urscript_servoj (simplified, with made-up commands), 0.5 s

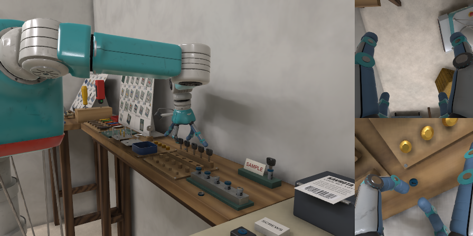R joints 75 49 -77 84 81 -73 54, 551 -227 26, 13 3 -99, 99 -4 13, 22, tips 0 -18 111, 93 0 111, 0 18 111, -93 0 111. L joints 70 126 -63 123 -65 86 -49, 270 502 236, 0 0 -100, 42 -91 0, 126, tips 0 73 123, 73 0 123, 0 -73 123, -73 0 123. Torso joints 404. Base. Camera -240 -864 294, 75 64 -18, 65 -76 0
right: servoj([1.3118, 0.8525, -1.3504, 1.4660, 1.4156, -1.2671, 0.9351])
right: rq_move(210)
right: set_thumb([0.000, -0.018, 0.111])
right: set_index([0.093, 0.000, 0.111])
right: set_middle([0.000, 0.018, 0.111])
right: set_ring([-0.093, 0.000, 0.111])
left: servoj([1.2256, 2.1998, -1.1045, 2.1504, -1.1287, 1.5064, -0.8476])
left: rq_move(0)
left: set_thumb([0.000, 0.073, 0.123])
left: set_index([0.073, 0.000, 0.123])
left: set_middle([0.000, -0.073, 0.123])
left: set_ring([-0.073, 0.000, 0.123])
set_torso([0.404])
set_base([0.000, 0.000, 0.0000])

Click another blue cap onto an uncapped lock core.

right: servoj([1.2953, 0.8035, -1.3603, 1.3861, 1.4281, -1.2774, 0.9118])
right: rq_move(211)
right: set_thumb([0.000, -0.018, 0.112])
right: set_index([0.096, 0.000, 0.108])
right: set_middle([0.000, 0.017, 0.111])
right: set_ring([-0.097, 0.000, 0.108])
left: set_index([0.072, 0.000, 0.123])
set_base([0.000, 0.000, -0.0002])
